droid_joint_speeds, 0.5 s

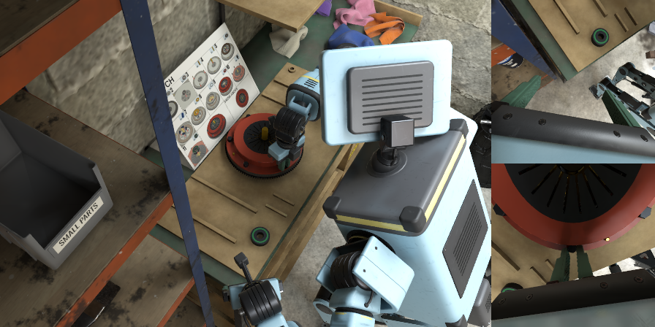R joints 134 18 -90 109 -80 90 -74, 427 -18 72, 0 0 -100, -26 -97 0, 14. L joints 149 115 -79 138 119 -93 -15, 289 398 154, 33 -35 -88, -72 -70 0, 110. Torso joints 301. Base. Camera 89 724 1237, 31 -48 -82, -84 -55 0

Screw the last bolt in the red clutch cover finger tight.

[0.07, -0.02, -0.09, -0.03, 0.04, -0.08, 1.27, 1.00, 0.00, 0.00, -0.01, 0.00, 0.00, 0.00, 0.00, 0.00, 0.002, 0.000, 0.000, 0.000]
